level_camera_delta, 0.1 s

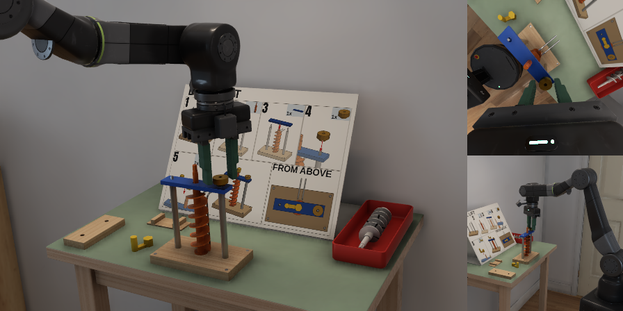R -42 351 990, 0 100 0, 88 0 48, 38. Camera 531, -2 31 95, 100 5 0

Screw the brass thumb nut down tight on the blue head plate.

R501500500500446500500
